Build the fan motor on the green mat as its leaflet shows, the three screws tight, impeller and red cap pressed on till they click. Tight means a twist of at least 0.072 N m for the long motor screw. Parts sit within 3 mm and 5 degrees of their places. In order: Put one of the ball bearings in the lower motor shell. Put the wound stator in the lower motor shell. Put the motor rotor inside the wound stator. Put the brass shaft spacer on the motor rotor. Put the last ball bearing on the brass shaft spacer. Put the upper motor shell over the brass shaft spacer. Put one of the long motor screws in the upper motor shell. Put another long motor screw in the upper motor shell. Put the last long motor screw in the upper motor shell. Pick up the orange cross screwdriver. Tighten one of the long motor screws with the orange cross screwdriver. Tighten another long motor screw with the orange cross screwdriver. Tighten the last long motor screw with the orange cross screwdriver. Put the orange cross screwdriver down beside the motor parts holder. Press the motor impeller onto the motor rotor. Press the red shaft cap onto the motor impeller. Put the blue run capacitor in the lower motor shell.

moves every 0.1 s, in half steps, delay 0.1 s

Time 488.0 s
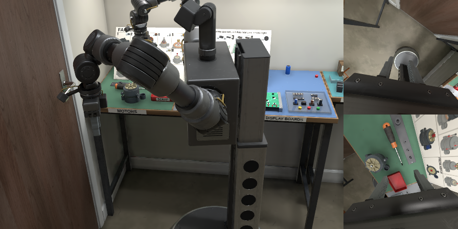C531 R453695720500600501533499594069e513609725 L432669510500600500487500599039e478594467

R499500502 B500500491
B500500481
R502500501 B500500469
L501500503 B500500459
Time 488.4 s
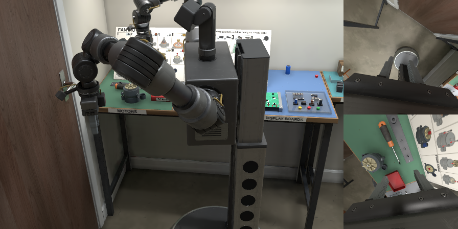C531 R458695723500600501537499593069e516609725 L430669514500600500490500599039e476594468

L500500504 B500500450
R503500502 B500500442
R502500501500502500500 B500500435
B500500428
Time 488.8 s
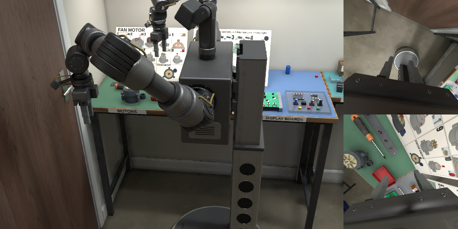C531 R480695734500600501550499587069e537609727 L421669531500600500505500600039e461594478

R502500501 B500500423
L501498503 B500500419
B500500416
B500500415
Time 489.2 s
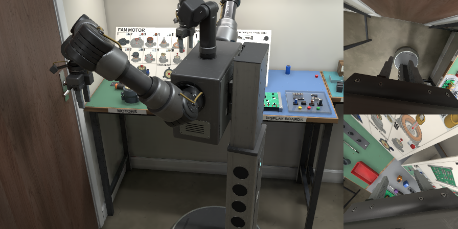C531 R516695743500600501569499573069e568609724 L413669559500600500527500596039e440594497

B500500415
B500500418
B500500419
B501500424
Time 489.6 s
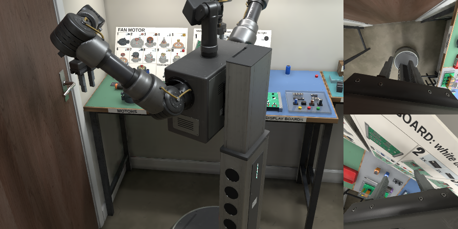C531 R555695744500600501584499554069e602609713 L411669590500600500549500587039e423594523

B501500430
L498500499 B500500437
B500500445
B500500454
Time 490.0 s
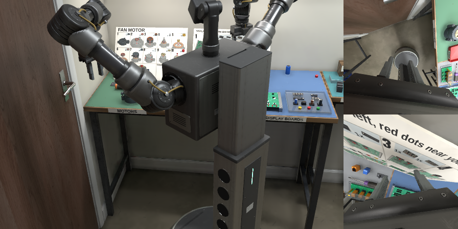C531 R586695738500600501593500537069e627609698 L415669615500600500565500576039e414594549

R498498499 L499500497 B500500463
B500500474
R497500501 L499500497 B500500484
R496500500 L498500496
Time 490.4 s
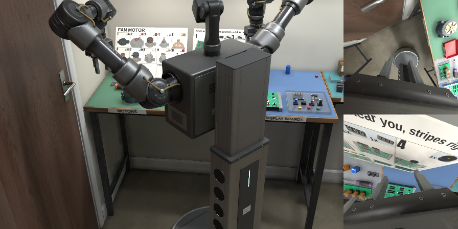C531 R601695733500600501596500528069e640609687 L419669626500600500572500569039e411594563

R496498500
hold
hold
hold
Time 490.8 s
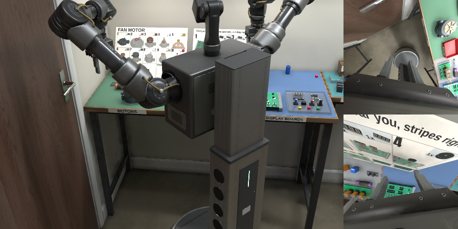C531 R602695732500600501596499527069e640609686 L419669626500600500573500569039e410594564

hold
hold
R525508497e506494487
R554518496500502500500e519496474
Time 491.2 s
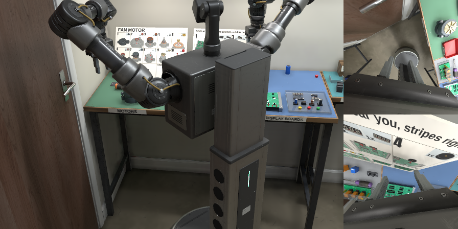C531 R602695732500600501596499527069e640609686 L419669627500600500573500569039e410594564

R586530494500504500500e537512467
R603536493500504500500
R616540494500504500500
R620542496500506500500
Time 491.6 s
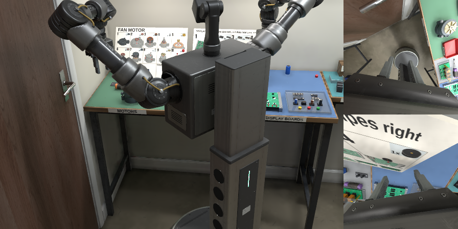C531 R619701731500600500597500525069e647611680 L419669626500600500573500569039e410594564

R619542498
R616542503501506498500
R616542510499506497500
R616542518499506497500
